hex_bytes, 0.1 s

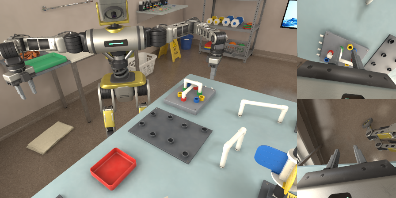R -576 459 769, 0 100 0, 48 0 88, 44. L 338 514 983, 0 100 0, -47 1 -88, 34. Base. Camera 690, -2 55 83, 100 4 0

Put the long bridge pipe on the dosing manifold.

8008008008008008009A88B782A8157F38317D1A63800800800
